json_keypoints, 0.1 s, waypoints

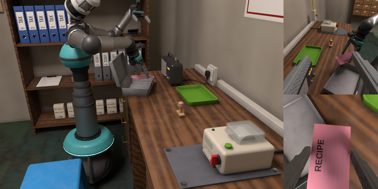R 380 -221 133, 37 20 -91, 52 -85 2, 76. L 447 116 404, 13 -95 -29, -98 -17 13, 80. Camera 149 -1579 588, 15 91 -39, 99 -17 -2
{"right": {"points": [335.7, -245.6, 242.0, 355.1, -180.4, 132.2, 404.7, -262.1, 134.1]}, "left": {"points": [431.9, 229.5, 438.5, 398.2, 107.0, 410.8, 495.8, 124.0, 397.5]}}

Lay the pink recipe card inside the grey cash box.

{"right": {"points": [340.3, -186.3, 219.7, 344.3, -119.2, 110.0, 408.7, -185.8, 110.8]}, "left": {"points": [432.1, 229.6, 438.7, 398.3, 107.1, 411.1, 496.0, 124.0, 397.9]}}
